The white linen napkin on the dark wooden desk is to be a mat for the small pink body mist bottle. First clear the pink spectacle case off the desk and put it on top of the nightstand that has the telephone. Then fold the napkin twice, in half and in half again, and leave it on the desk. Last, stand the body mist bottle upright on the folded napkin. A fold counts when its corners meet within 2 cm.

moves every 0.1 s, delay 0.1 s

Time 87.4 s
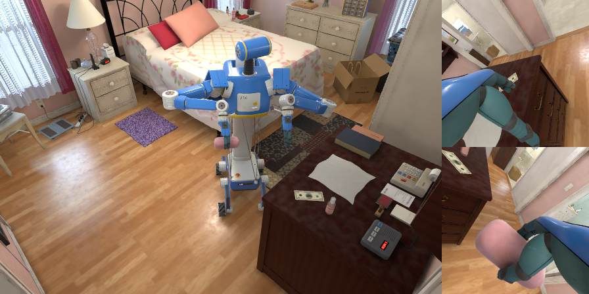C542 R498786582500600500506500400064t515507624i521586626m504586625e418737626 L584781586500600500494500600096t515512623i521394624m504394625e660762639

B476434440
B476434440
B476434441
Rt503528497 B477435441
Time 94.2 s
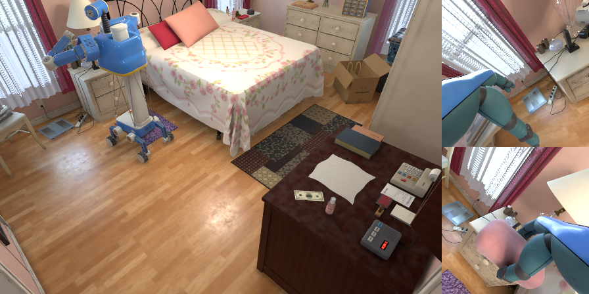C542 R186786980500600500417500556064t516507625i521586626m505586625e273737999 L136781910500600500583500444096t515512623i521394624m504394625e137762816

B554485458
B548487463
B541490469
B532492476
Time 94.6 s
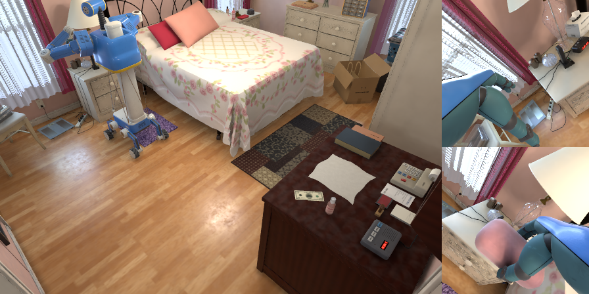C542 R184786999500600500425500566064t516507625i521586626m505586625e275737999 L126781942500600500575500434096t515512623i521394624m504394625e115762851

B522494483
B512497490
hold
hold
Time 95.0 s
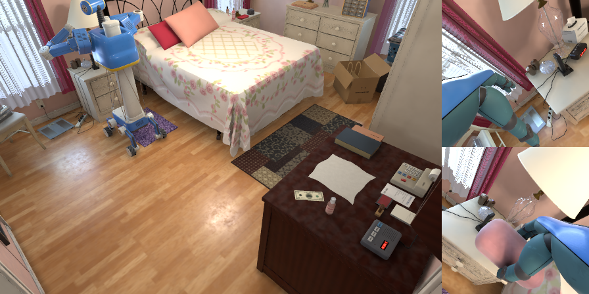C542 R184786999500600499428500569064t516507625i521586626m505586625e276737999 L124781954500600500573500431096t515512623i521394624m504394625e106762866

hold
hold
hold
hold
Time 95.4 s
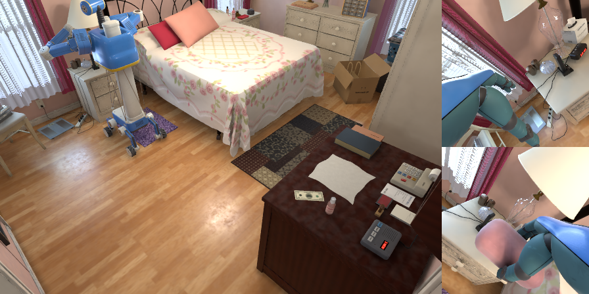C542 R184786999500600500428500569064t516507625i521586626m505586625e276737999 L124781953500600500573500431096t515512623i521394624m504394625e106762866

hold
hold
hold
hold
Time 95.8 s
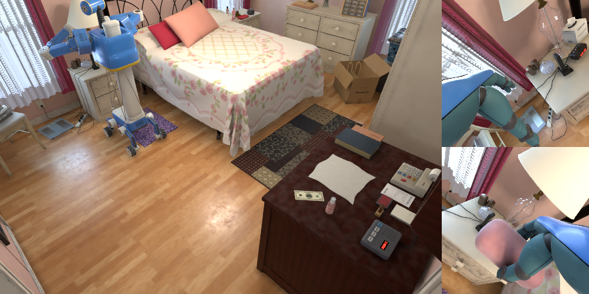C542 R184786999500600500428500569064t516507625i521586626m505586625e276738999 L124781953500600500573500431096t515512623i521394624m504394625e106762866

R498506503
R495514507
R490525512t501528497
R486534516
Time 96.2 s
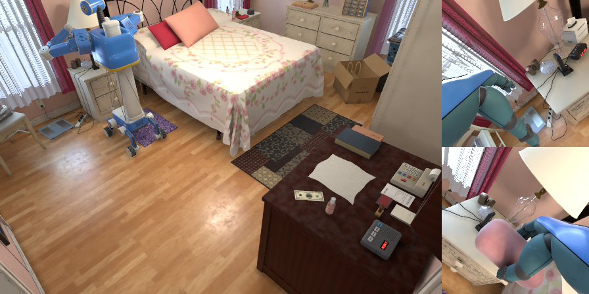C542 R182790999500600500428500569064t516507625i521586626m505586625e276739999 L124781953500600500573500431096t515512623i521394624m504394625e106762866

R483541520500501500500
R482543521
R482544521
R482545521
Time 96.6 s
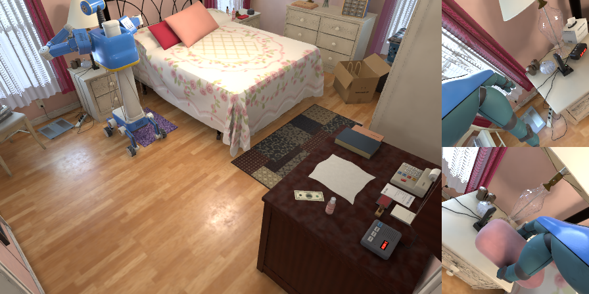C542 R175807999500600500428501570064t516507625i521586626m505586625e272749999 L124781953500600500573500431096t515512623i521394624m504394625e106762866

R482545521
R482545521
R483545520501501501500
R484546519
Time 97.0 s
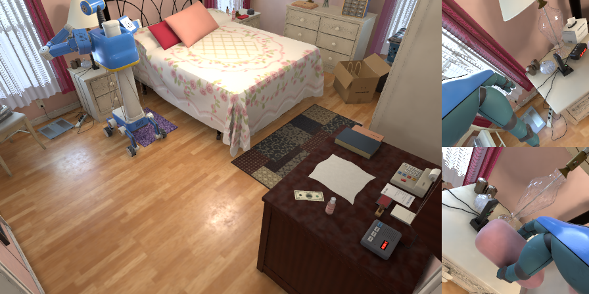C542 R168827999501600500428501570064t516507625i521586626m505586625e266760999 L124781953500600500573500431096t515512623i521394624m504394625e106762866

R485546518
R486547516
R488548513
R490550511
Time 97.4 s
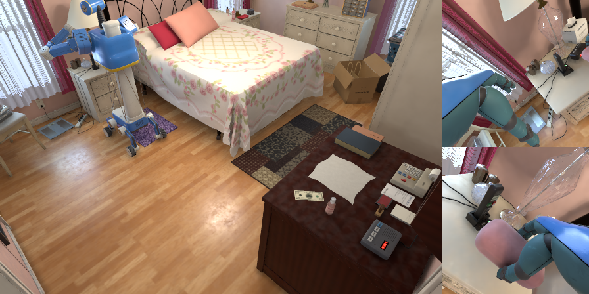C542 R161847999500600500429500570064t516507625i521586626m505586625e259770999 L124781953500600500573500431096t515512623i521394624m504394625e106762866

R493549508
R496547504
R497539502
R499528501
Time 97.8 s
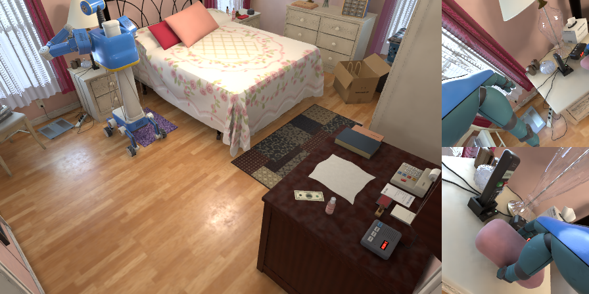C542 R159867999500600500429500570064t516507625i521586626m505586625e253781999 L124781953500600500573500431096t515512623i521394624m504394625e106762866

R500519501
R500513500
R500510500t500527496
R500508499
